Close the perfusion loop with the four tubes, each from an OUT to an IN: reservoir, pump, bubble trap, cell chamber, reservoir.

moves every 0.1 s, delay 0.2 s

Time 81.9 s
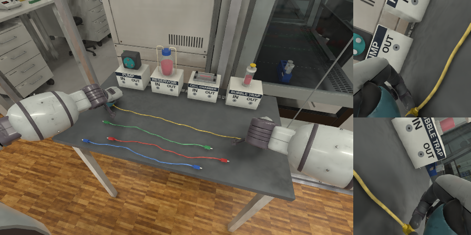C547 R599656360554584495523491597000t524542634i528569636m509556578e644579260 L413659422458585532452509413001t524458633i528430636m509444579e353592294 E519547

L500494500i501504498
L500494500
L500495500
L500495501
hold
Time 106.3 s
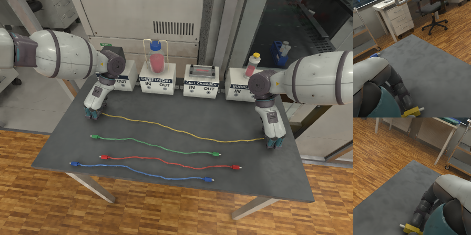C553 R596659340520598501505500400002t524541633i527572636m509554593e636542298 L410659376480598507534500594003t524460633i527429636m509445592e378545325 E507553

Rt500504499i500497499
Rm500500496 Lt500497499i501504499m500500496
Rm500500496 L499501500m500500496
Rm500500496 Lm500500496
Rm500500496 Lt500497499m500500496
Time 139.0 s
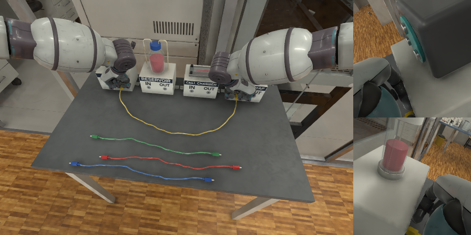C553 R570650389502598520600499491014t524534634i526582635m509555592e612537316 L433649406516598515598486485004t526460633i527428636m509445579e378539325 E507553

Lm500500507
Lt499500500i499499500m499499505
Lt500504500i499496500
hold
hold
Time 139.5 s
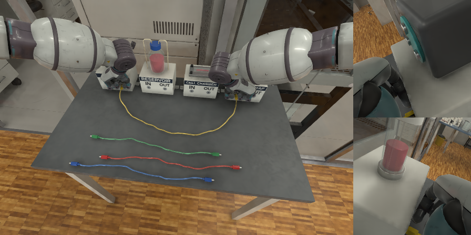C553 R570650389502598520600499491014t524534634i526582635m509555592e612537316 L433649407516598515598486485007t524462633i526422635m509446591e378539325 E507553

Lt500501500
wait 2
R500497499 L500498499
R500494498 L500494498500499500500
R499488494500501500500 L499488494
R498483490500502500500 L499484490500498500500
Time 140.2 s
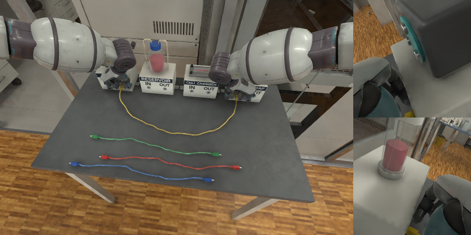C553 R570649389502598520600499491014t524534634i526582635m509555592e612537316 L433649406516598515598486485013t524465633i526418635m508446592e378539325 E507553

R498479483500504500500 L498480482499496500500
R497479476500507500500 L498479476499493501500
R495483469500511500500 L497482470499490501500
R492487466500514500500 L496487466499487502500e491492493
R490493468499517500500 L494493468499484502500
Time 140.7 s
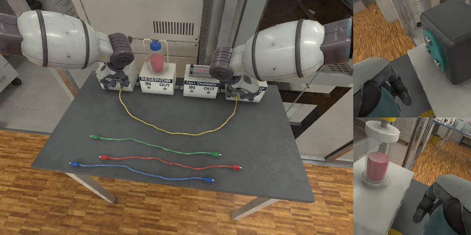C553 R570641382503598520599499486014t524534634i526582635m509555592e615532314 L432641400515598516599486491013t524465633i526418635m508446592e374535322 E507553

R488496472499518500500 L495496472499483502500
R487499476499519500500e492504505 L494499475498482502500
R487500477499519500500 L494500477498482502500
R486500477499518500500 L495501478498482502500
R486502477499518500500 L495502478498483502500
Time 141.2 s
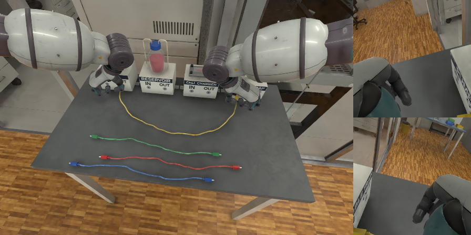C553 R565637367509598519591500458014t524534634i526582635m509555592e616532314 L429636385508598518598489518013t524465633i526418635m508446592e370533319 E507553

R486502479499518500500 L495501479499483502500
R486502480499519500500 L495502480499482502500
R486502480499519500500 L495503480498482501500
R486502480499518500500e493500504 L495503480498483501500e498502499
R486502481499518500500e491492505 L495502481498483502500
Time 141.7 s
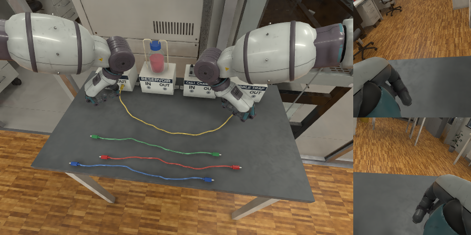C553 R558637356514598516573500432014t524534634i526582635m509555592e613536316 L426637374499598518588492546013t524465633i526418635m508446592e369535319 E507553

R486502481500519500500 L496502481499483502500
R487504480499519501500 L495504480499482502500
R487505479499518501500e502507499 L495504480499483502500
R487504480499518501500 L495503482499483501500
R486505480500519500500 L495504482499483501500
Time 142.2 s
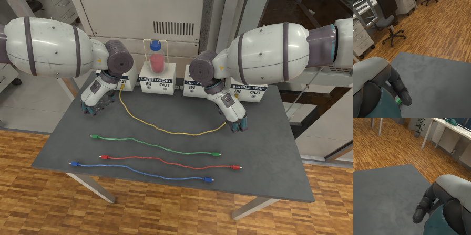C553 R551638345519598510548500412014t524534634i526582635m509555592e611537317 L424638364491598515570495571013t524465633i526418635m508446592e368537317 E507553

R486507480500519500500 L494507480498482501500
R485509480500518501500 L495508480498483501500
R486511480499518501500 L495511480499483502500
R486513479499518501500e509520494 L495514480499483502500
R486516479500517501500 L494516480499484501500
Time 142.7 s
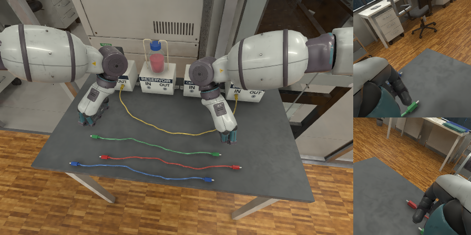C553 R545641335521598504518500402014t524534634i526582635m509555592e612541316 L421641354485598510546498589013t524465633i526418635m508446592e364541314 E507553

R487518481500516501500 L494518482499485501500
R490518485500512501500 L495519485499489501500
R493518488500508501500 L497518489499492500500e498506498
R496515492500505501500 L498514493
R497509496 L499508497500498500500
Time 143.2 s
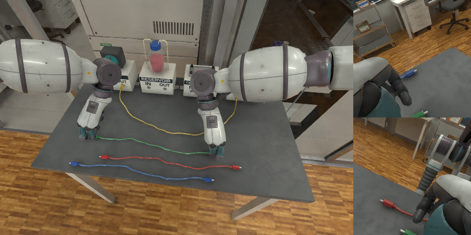C553 R538649325521598498491500400014t524534634i526582635m509555592e615550314 L418649344480598505521500598013t524465633i526418635m508446592e361546311 E507553

R499503499500501500500 L500504499500499500500
hold
R500501499
hold
hold
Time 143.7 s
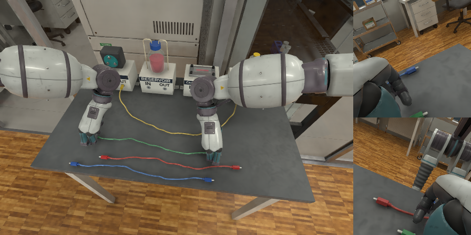C553 R537653322521598497486500401014t524534634i526582635m509555592e615552313 L417653342479598503516500599013t524465633i526418635m508446592e360547310 E507553

R500501500 L500500500
R500503500 L499502500
R500505499500501501500 L499504500500501500500
R499506499 L499505500
R500506500 L500505500
R500506500 L500505500
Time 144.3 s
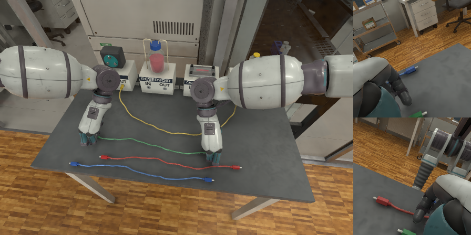C553 R537654322521598497486500401014t524534634i526582635m509555592e616553313 L417654342480598503517500599013t524465633i526418635m508446592e360547310 E507553

R500505500 L500505500
R500504500 L500505500
R500504500 L500505500
hold
R500502500 L500502500
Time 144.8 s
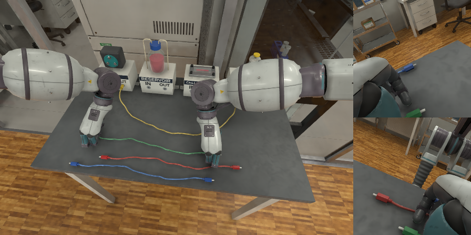C553 R536657322520598497485500401014t524534634i526582635m509555592e615555313 L417656342480598503517500598013t524465633i526418635m508446592e361548311 E507553

R500502500 L500501500
L500502499
R500502500 L500502500
hold
R500502500 L500501500
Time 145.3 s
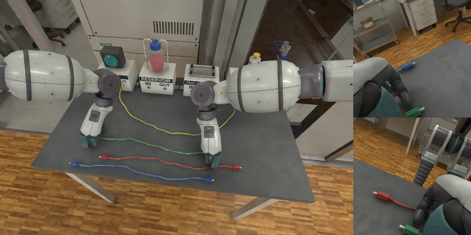C553 R536658322520598497485500401014t524534634i526582635m509555592e615556313 L417658342480598503517500598013t524465633i526418635m508446592e361549311 E507553

L500501500
hold
R500501500 L500501500
R500502500 L500501500
hold
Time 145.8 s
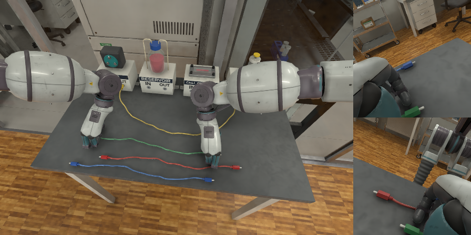C553 R536659322520598497485500401014t524534633i526582635m509555592e615556313 L417658342480598503517500598013t524465633i526418635m508446592e361549311 E507553

R500500500 L500500500
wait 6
Rt500501500
R500501499i500499500 L500501500t500498500i500502500
Rt500505500i500495500 Lt500495500i501505500
hold
Ri501495500 Li501505500
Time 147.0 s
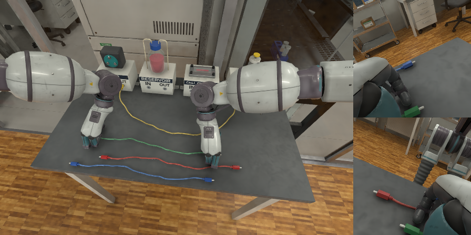C553 R536659322520598497485500401012t524535633i526581635m509555592e615556313 L417659342480598504517500598012t524465633i526419635m508446592e361549311 E507553

Ri501495500 Li500505500
Rt500501500i501495500 Li500505500
Rt500502500i500495500 Lt499498500i500505500
Rt500503500i500495500 Lt500497500i501505500
Rt500499500i499500500 Lt500496500i501502500
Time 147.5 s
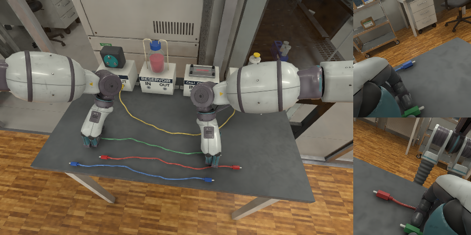C553 R536659322520598497485500401004t524540633i527574635m509555592e615556313 L417659342480598504517500598004t525460633i527426636m508446592e361549311 E507553

Rt500501499i500499499m500500499 L499501500t500499499i500501498
Rt500502499i500498498m500499496 Lt500498498i500503497m501500496
Li500503498
Rt500503499i500497499m500500496 Lt501497499i501504499m500500496
R500501500m500500496 Lm500500496
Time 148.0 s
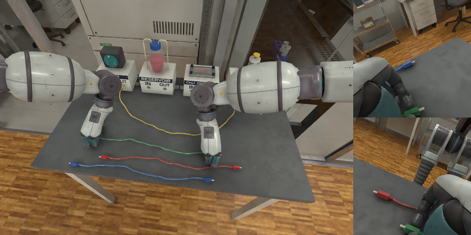C553 R536659322520598497485500401002t524541633i527571635m509554590e615556313 L417659342480598504517500598001t524459632i527429635m509446590e361549311 E507553

Rt500503499m500500496 Lm500500496
Ri500497499m500500496 L500501500i500503499m500500496
Rm500500496 Lm500500496
Rm500501497
Rm500501498 Lm500499497
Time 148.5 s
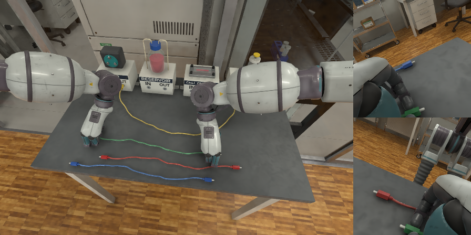C553 R536659322520598497485500401001t524541632i527571635m509554584e615556313 L417659342480598504517500598001t524459633i527430635m509446585e361549311 E507553

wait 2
Lm500500501
Rm500500502 Lm500501503
R500500501m500499503 Lm500501504
R500499501m500499504 L501499500m500500504
R499498500 L501498500m500500503
